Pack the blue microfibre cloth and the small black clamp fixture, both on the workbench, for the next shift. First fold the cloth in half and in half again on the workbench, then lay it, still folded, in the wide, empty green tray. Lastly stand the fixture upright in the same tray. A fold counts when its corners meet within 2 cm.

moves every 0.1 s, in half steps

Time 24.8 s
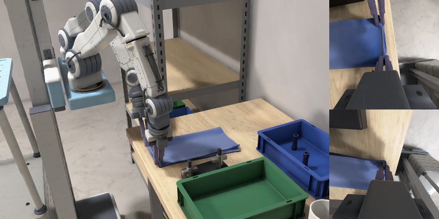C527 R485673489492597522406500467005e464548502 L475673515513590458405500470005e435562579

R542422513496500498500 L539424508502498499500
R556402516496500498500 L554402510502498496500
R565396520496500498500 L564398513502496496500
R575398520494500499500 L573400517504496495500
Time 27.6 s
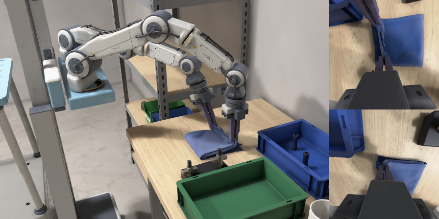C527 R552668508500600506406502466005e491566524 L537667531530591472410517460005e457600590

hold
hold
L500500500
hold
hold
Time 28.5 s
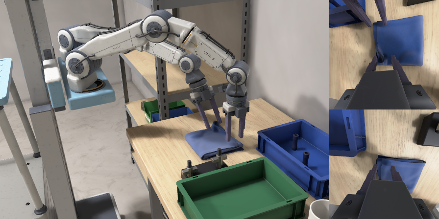C527 R552665508500600506406502466039e491566525 L538664532533590470411519458040e457594590

R501450509487500499500 L473426517496492493500
R496456517477502498500 L446430535501492502500
R498474518476502499500 L420442552508492512500
R499486513 L399454565513490520500
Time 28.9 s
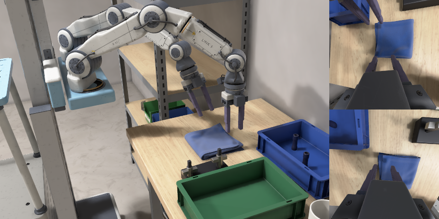C527 R552659511501600495406499467039e489559530 L529653537534590472413518454040e452570593

R498496508487502499500 L389462572516488525500
R499500513484502498500 L386466574517488527500
R498502516480504499500 L385468577516488528500
R499504517477504498500 L386468574516486528500
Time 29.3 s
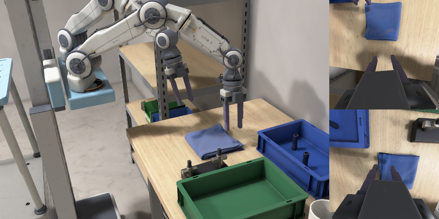C527 R552659513501599486405497469039e489557534 L510647549522596482414510450040e444552597

R499506517476504499500 L386466574513486527500
R499504517476504499500 L386464574512484526500
R498506518476504499500 L386462574511484524500
R498506518477504498500 L386462574511482524500
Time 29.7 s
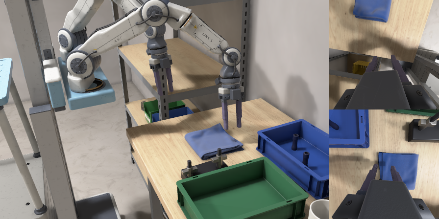C527 R551660515501596472404493472039e490557540 L491640561510599489418502442040e435540603

R498508518477504498500 L389462572510482522500
R499506517477504498500 L393464570510484522500
R499506513481504500500 L409470559508486519500
R499504510486502500500 L431478545507490515500
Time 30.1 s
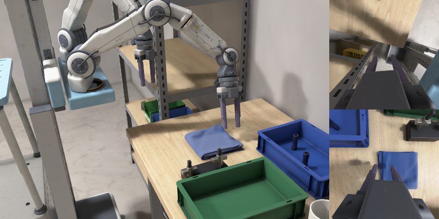C527 R551661518501592460404491475039e491558545 L474635572500600494424496435040e425530610

L458486527504494509500
hold
hold
hold
hold
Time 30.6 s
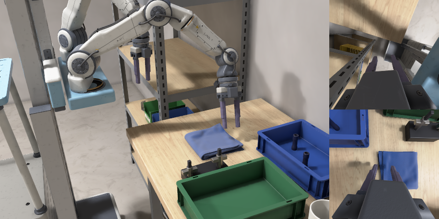C527 R551661518502591458404490475039e491558547 L470633574497600495425494434040e423528612

hold
hold
R501504487501498497487
R501508473502494492500
R502520448504488488500
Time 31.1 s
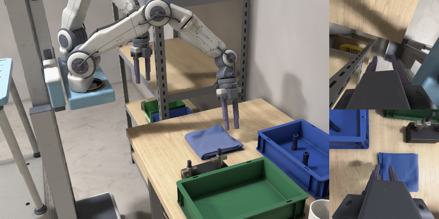C527 R551662516505591459404493473026e491558546 L470633574497600495425494434040e423528612

R502530437505484485500
R503542446504488488500
R501548466502492492500
R501542487
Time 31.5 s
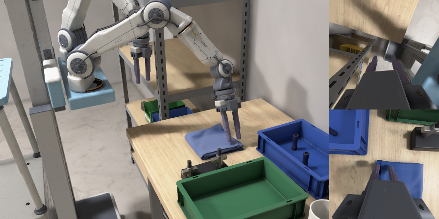C527 R552669508513591461406499467026e491559540 L470633574497600495425494434040e423528612

R499530496
hold
R500506500
hold
hold
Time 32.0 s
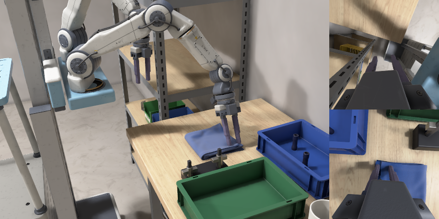C527 R552672507514591461406500466026e492561539 L470633574497600495425494434040e423528612

hold
R500500500500500500490
R500500500500500500490
R500500500500500500491
R500500500500500500492
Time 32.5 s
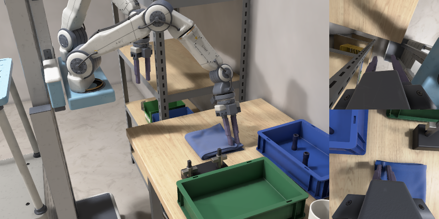C527 R552672507514591461406500466008e492561539 L470633574497600495425494434040e423528612

hold
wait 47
R501496502
R501490502
R504478502
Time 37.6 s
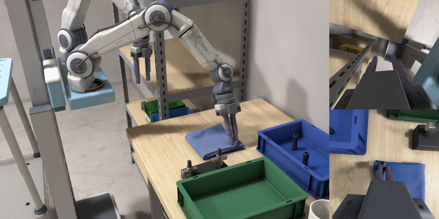C527 R552671507514591461406500466008e492561539 L470633574497600495425494434040e423528612

R506470501
R509464503
R512464504
R513470506
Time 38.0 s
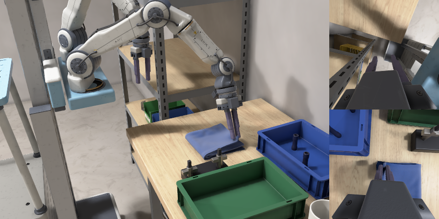C527 R554665508514591461406500466008e491558540 L470633574497600495425494434040e423528612

R511480502
R506490501
R503496501
hold
hold
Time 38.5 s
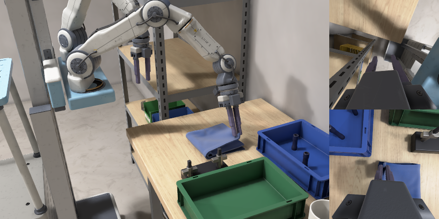C527 R555663508514591461406500466008e490557540 L470633574497600495425494434040e423528612

hold
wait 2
R500510500
R503518501
R503526501
